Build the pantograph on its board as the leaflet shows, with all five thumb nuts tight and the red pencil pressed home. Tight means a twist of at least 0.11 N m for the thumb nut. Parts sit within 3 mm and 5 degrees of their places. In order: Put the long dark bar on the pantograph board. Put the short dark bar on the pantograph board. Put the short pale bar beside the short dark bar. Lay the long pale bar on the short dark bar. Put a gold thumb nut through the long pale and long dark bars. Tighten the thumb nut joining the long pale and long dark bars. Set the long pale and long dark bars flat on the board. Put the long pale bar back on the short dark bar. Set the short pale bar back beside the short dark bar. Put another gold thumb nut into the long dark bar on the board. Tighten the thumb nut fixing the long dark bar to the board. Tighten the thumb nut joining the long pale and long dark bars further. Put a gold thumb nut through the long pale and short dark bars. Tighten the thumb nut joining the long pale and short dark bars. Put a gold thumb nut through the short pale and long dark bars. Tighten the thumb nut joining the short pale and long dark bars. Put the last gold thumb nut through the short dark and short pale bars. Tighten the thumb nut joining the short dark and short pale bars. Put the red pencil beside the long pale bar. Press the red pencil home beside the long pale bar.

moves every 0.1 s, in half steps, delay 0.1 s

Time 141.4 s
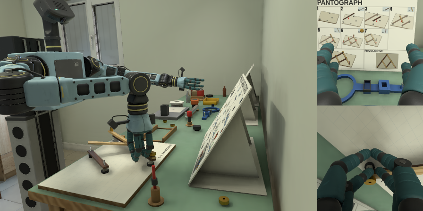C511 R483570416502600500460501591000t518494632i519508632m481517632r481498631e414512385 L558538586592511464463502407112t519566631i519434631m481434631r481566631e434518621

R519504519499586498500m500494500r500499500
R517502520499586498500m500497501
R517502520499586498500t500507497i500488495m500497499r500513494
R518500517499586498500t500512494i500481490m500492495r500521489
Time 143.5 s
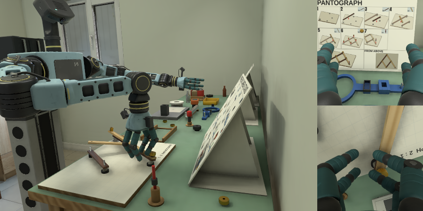C511 R485570419500600497571502570022t518474631i519513626m481505624r481474631e416515387 L558538586592511464463502407112t519566631i519434631m481434631r481566631e434518621

Ri500534505m500552505
Ri500536504m500555503
Ri500537504m500558502
Ri500538504m500560501
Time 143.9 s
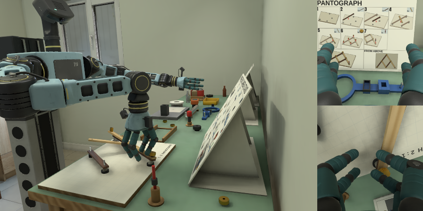C511 R484570419500600497572502570027t518474631i519517627m481509625r481474631e416515386 L558538586592511464463502407112t519566631i519434631m481434631r481566631e434518621

Ri500539503m500561500
Ri500541503m500560500
Ri500542502
R523510520501492497500
R521510514501460497500
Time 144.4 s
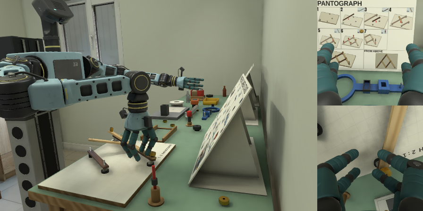C511 R484570418499600497572503570029t518474631i519519628m481511627r481474631e416514386 L557537586592511464463502407112t519566631i519434631m481434631r481566631e434518621

R518510511501420497500e502494499
R515510508501390497500i500541501
R513510508499378498500
R511510509499374498500i500532499
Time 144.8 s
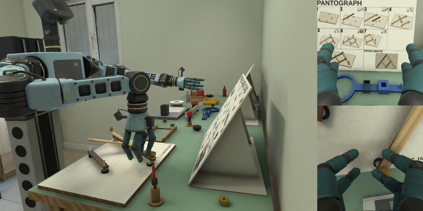C511 R484570417500600498552502585036t518474631i519526630m481510626r481474631e415513385 L558538585592511464463502407112t519566631i519434631m481434631r481566631e434518621

R516510505499374498500i500523498
R516512493498376501500i500516498m500532496
R512504484500380500500i500509499m500481502
R505498482499380498500i500493501m500465504
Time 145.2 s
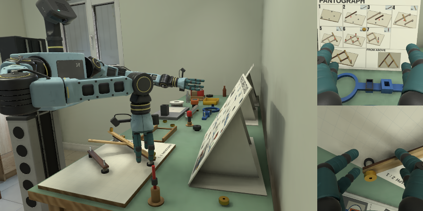C511 R486571418502600500473501596061t518474631i519552632m481564628r481474631e415513386 L559539588593512464464501407112t519566631i519434631m481434631r481566631e434518622

R507496483499380498500i500477501m500467502
R512498484499378498500i500475500m500473499
R515500487499378498500i500481498m500479497e513490506
R514502485497378499500i500490499m500480497
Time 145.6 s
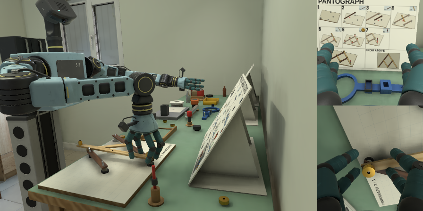C511 R486571416502600502423501563050t518474631i519541633m481536632r481474631e416513386 L559539587592512464463501407112t519566631i519434631m481434631r481566631e434518622

R511504475497378499500m500479496
R510504467497376499500i500498500m500478496
R512510465497374499500m500486497
R517506494500374500500m500501501
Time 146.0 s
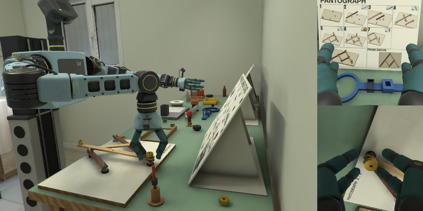C511 R489570416501600503400501491036t518474631i519527631m481517629r481474631e418512387 L559539588592511464463501407112t519566631i519434631m481434631r481566631e434518621

R520502515497376499500m500507503
R516496522497376499500m500511503
R511496520499378498500m500509502
R505498515501378497500m500507501
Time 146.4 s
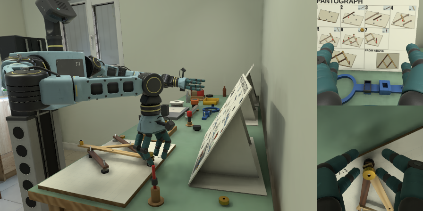C511 R492571414499600503432501427036t518474631i519526631m481519630r481473631e421511389 L559539586592512464463501407112t519566631i519434631m481434631r481566631e434518621

R505500515502378499500
R501500516500378500500
R498500520500378500500
R494500519500378500500
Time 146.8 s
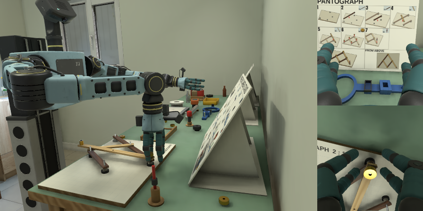C511 R493571417497600502497501400036t518474631i519526631m481526631r481473631e423511390 L559539586592512464463501407112t519566631i519434631m481434631r481566631e434518621

R491500518502378499500
R488500514500378500500
R485498513500380500500
R482500508500380500500
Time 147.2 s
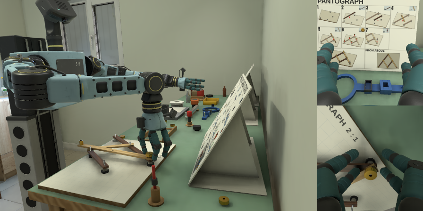C511 R493571420497600500563501422036t518474631i519526631m481526631r481473631e423511390 L559539587592512464463501407112t519566631i519434631m481434631r481566631e434518621

R476502504500378500500e491494492
R473506496500378500500r500501501
R476510491500384500500
R484512489500418500500r500497502
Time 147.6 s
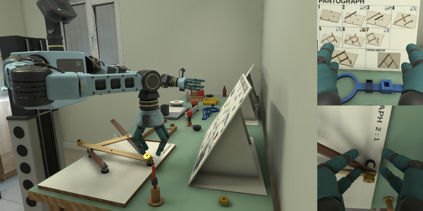C511 R491569423498600498598501482036t518474631i519526631m481526631r481477629e422510389 L559539588592511464463501407112t519566631i519434631m481434631r481566631e434518621

R492508496500454500500
R498504501500484500500r500500501
hold
Rr500502501
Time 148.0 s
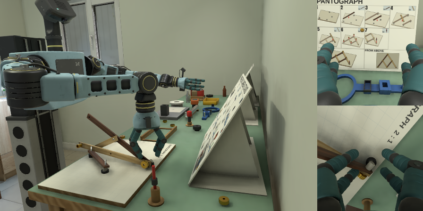C511 R489571422499600497598502519036t518474631i519526631m481526631r481472631e420510388 L559539586592512464463501407112t519566631i519434631m481434631r481566631e434518621

Rr500503500
Rr500504500
hold
Rr500505500
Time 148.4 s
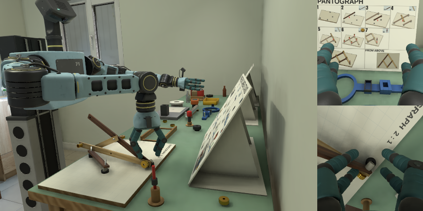C511 R490570422499600497598502519036t518474631i519526631m481526631r481472632e420510388 L559539586592512464463501407112t519566631i519434631m481434631r481566631e434518621

R500500500
R500496500r500505500
R499494498r500506499
R497492499
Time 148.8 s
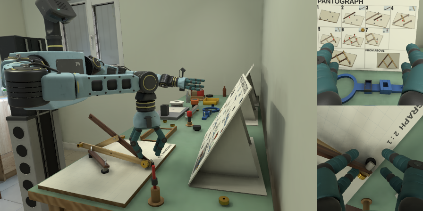C511 R490570422499600497598502519036t518474631i519526631m481526631r481472632e420510388 L559539587592512464463501407112t519566631i519434631m481434631r481566631e434518621

R497490499
R496488499r500499500
R497488499r500497500
R497488499
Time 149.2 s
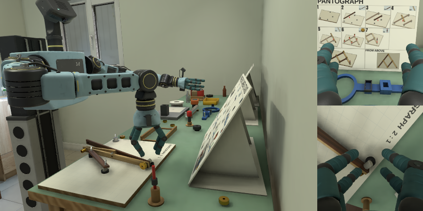C511 R490569422499600497598502519036t518474631i519526631m481526631r481477631e420509388 L559539587592512464463501407112t519566631i519434631m481434631r481566631e434518621

hold
hold
hold
hold
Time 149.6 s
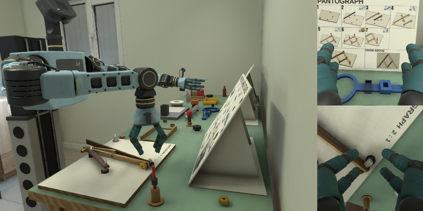C511 R490567422499600497598502519036t518474631i519526631m481526631r481474631e420509388 L559539587592512464463501407112t519566631i519434631m481434631r481566631e434518621

R497470499
R497446497500504500500t500499500m500501500r500499500
R493444498500516500500
R489466499500532500500t500498500i500501500m500502500r500498500
R486486502500542500500m500501500
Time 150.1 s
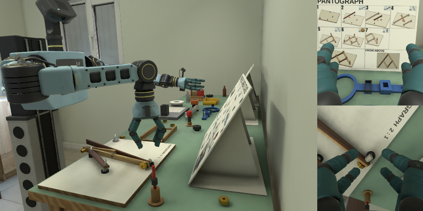C511 R489562422499600497598501517036t518474631i519526631m481526631r481474631e420507388 L559539587592512464463501407112t519566631i519434631m481434631r481566631e434518621

R486496502500548500500t500498500i500502500m500502500r500498500
R486498502500548500500m500501500
R485498501500550500500i500502500m500502500
R484496501500550500500t500499500r500499500
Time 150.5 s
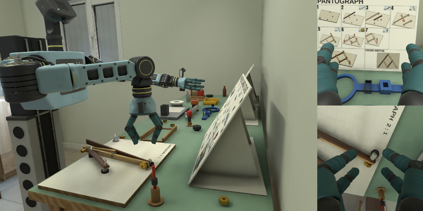C511 R487559422498600497599501490040t518472631i519528631m481528631r481472631e419506387 L559539587592512464463501407112t519566631i519434631m481434631r481566631e434518621

R484496501500550500500t500498500i500502500m500502500r500498500
R484496503502548499500e492494494
R484496503502548499500i500502500m500502500r500498500
R485496501500548500500m500501500
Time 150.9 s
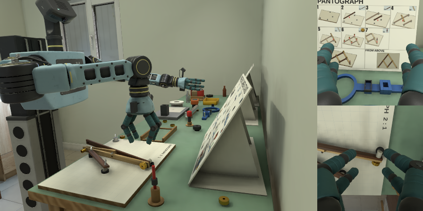C511 R485559422498600498592501462043t518470631i519530631m481530631r481470631e417506386 L559539587592512464463501407112t519566631i519434631m481434631r481566631e434518621

R485496501500550500500t500498500i500502500m500502500r500498500
R486498502501548502500
R486498502501548502500i500502500m500502500r500498500
R485498501500548500500
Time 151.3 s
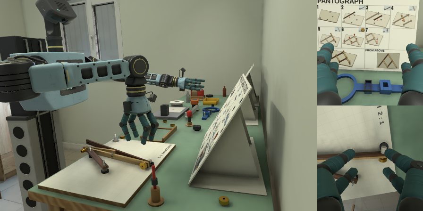C511 R482558422497600499578501437046t518469631i519531631m481531631r481469631e415506385 L559539587592512464463501407112t519566631i519434631m481434631r481566631e434518621

R484496501500550500500t500499500i500502500m500502500r500498500
R483496499500550500500
R485496501500548500500t500498500m500502500r500498500
R485496501500548500500i500501500
